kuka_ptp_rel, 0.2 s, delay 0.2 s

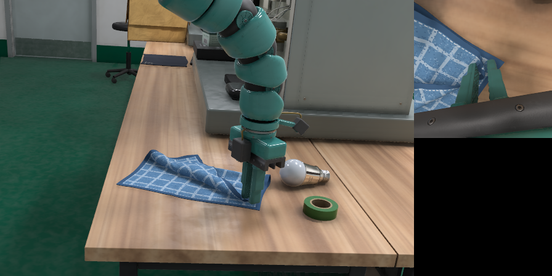R joints 50 32 -13 -8 2 -21 -9, 652 -527 19, 0 0 -100, -29 -96 0, 14. Torso joints 660. Camera -44 -985 421, 73 60 -34, 66 -75 7

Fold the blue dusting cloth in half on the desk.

PTP_REL {A1 0.12, A2 -0.09, A3 0.21, A4 0.17, A5 -0.16, A6 -0.15, A7 -0.45}
GRIP(30.3)
